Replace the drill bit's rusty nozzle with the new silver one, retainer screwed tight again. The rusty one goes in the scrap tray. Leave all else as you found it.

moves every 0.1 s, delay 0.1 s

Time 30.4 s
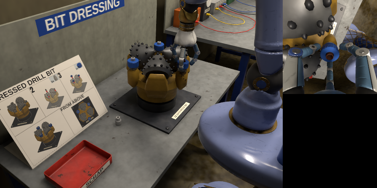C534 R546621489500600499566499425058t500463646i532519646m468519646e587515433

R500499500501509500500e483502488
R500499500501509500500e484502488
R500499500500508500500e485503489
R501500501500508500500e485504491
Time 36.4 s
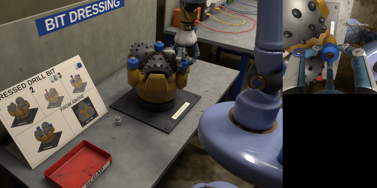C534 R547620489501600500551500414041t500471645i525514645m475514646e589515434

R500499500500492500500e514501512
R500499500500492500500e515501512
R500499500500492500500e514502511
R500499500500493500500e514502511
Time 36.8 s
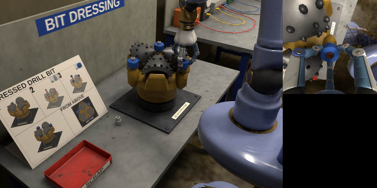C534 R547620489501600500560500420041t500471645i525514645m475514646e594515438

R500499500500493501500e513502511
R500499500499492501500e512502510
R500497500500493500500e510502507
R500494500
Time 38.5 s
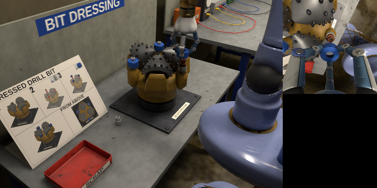C534 R543605482501600501571500430042t500471646i525514646m475514646e606515438

R481512449499487500500t500514495i482490492m520490491e514509525
R482523451499485500500e503509528
R485531455499484500500m519490492e490506521
R488539459499483500500e482505520
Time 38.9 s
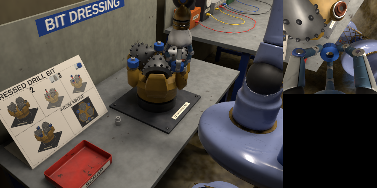C534 R536612462501600501583500444042t500471646i525514646m475514646e611518446

R491544462499482501500e474504516
R491548466499482501500e466504512
R491549468499482501500e459506512
R491550470500482501500e454511516
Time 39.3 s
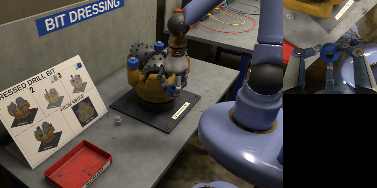C534 R532631447501600501594499466042t500471646i525515646m475514646e600520452

R492551472500483501500
R493551474500485501500i483490492
R494553476500486501500
R495554483500488501500e442526501
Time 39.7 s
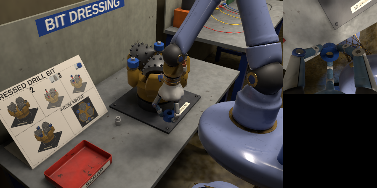C534 R529652435501600501599499489042t500471646i525515646m475514646e578526459

R497555490500491501500e444529497
R499551497500495500500e451529496
R500546501e459529496
R501533502e472522497
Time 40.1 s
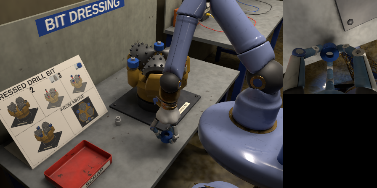C534 R527675432501600500600499500042t500471646i525515646m475514646e555539460

R501521502m518490492
R500508501
R501502501
Rt500513495
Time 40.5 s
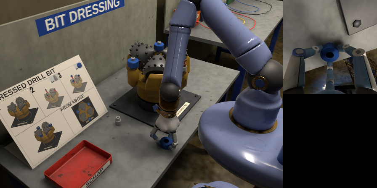C534 R527682432501600500600499500042t500471646i524515646m475515646e547545459

hold
Rt500510497i487492495m514493495
Rt500504499i496497499m505498499
R500501501500501500500t500499500i500501500m500501500
R500501500500502500500t500499500i501501500m499501500
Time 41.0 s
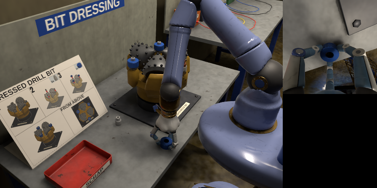C534 R527682432500600500600500500043t500470646i525515646m474515646e547545459

R500498500t500498500i501501500m499501500
R500487501500500500500t500498500i502501500m498501500
R500472501500500500500t500496500i503502500m496502500
R499457501500511500500t500498500
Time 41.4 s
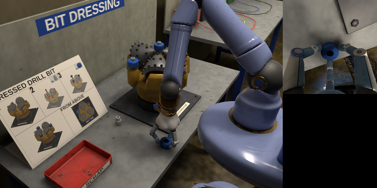C534 R527678432500600500600500499049t500467646i527516646m472516646e549543459

R499447501500523500500t500498500i503501500m497501500
R501443504500533500500t500499500m498501500
R503445507500537499500t500498500i502501500
R505446513499541499500
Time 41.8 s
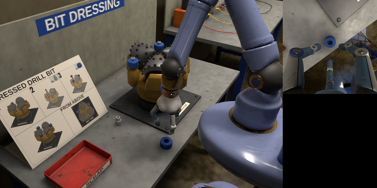C534 R527657434499600501593501464055t500465646i530518646m469518646e566529455

R508448519499543499500
R509449524499545499500
R509450526499546499500
R510453528499546499500
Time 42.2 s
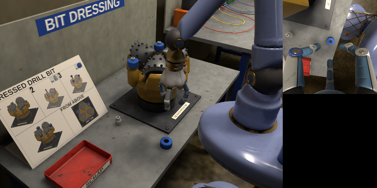C534 R531635442500600501555501416057t500463646i531519646m468518646e588517440

R510456530499546499500
R509458532499546500500
R511459535500546500500e494504466
R514464540500546499500e492503484
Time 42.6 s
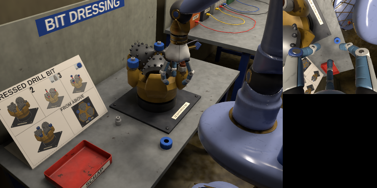C534 R535617455500600500492499400057t500463646i531519646m468518646e591514412

R517470544500546499500
R518479550500544499500
R520488551500541500500
R518499549500535500500
